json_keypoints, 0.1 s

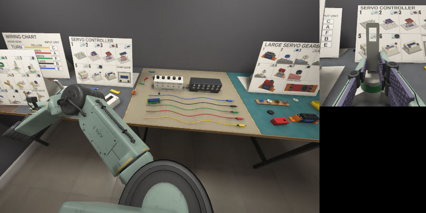R 638 599 82, 100 0 1, 0 -100 0, 21. Base. Camera 234 8 481, 66 7 -75, 10 -99 0
{"arm": {"points": [517.5, 598.8, 80.9, 637.5, 619.7, 82.1, 637.6, 578.2, 82.0]}, "base": [0.0, 0.0, 0.000]}

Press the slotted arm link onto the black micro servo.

{"arm": {"points": [516.5, 598.7, 80.9, 636.5, 625.2, 81.1, 636.6, 572.5, 81.1]}}
